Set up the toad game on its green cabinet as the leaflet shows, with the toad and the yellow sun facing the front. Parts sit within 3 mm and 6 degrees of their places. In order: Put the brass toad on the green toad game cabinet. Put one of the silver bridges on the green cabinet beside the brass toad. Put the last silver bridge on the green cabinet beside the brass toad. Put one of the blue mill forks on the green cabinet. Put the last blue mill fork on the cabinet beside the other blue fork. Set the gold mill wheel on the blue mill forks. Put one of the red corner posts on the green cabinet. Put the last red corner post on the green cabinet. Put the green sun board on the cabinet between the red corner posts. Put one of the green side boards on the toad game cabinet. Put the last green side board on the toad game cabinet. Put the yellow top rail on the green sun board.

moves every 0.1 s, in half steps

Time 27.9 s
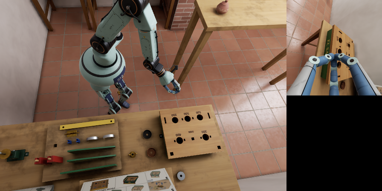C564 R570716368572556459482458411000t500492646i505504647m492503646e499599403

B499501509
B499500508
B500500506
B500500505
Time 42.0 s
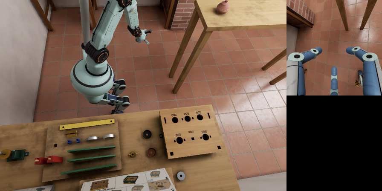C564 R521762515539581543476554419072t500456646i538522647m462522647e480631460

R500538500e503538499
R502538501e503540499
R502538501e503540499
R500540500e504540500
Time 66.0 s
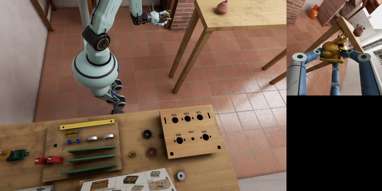C564 R556701510588528539547466419035t500461647i524512643m493508647e485602464

hold
Rt501522493i497495498m506480491 B501500499
B501500494
B503501488
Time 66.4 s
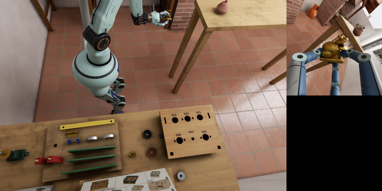C564 R558701509588528538546466418035t500461647i524512643m493508646e486602464

B505502481
B506502475
B507502468
B509502462
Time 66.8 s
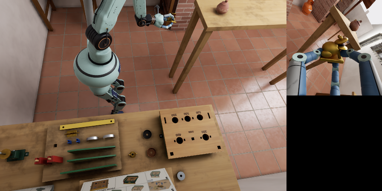C564 R565701503590528532541466415035t500461647i524512643m493508646e490602462

B510503457
B512503452
B513503446
B514504441
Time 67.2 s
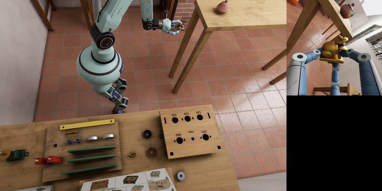C564 R581701485595528517526466409035t500461647i524512643m493508646e499602458

B515504437
B516504432
B517504429
B518504425
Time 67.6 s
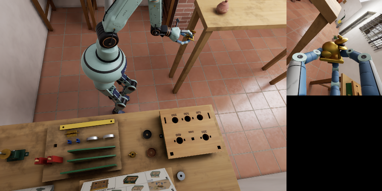C564 R596701460596528497507466406035t500461647i524512643m493508646e510602450

B519504422
B519505419
B520505417
B520505416
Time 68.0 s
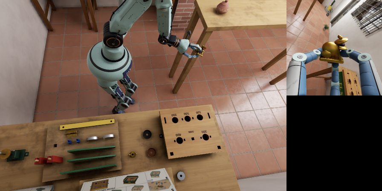C564 R606701426592528474484466407035t500461647i524512643m493508646e520602438

B521505414
B521504414
B521504415
B520505417
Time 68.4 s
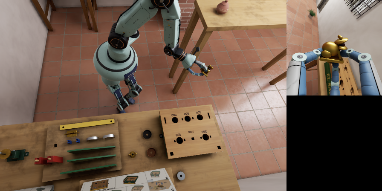C564 R608701394584528453463466413035t500461647i524512643m493508646e528602423

B519505417
B519505418
B519504419
B519504423
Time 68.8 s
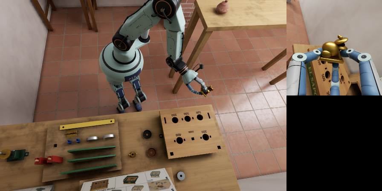C564 R601701355568528432441466427035t500461647i524512643m493508646e531602407

B518504425
B517504428
B516504433
B515504438
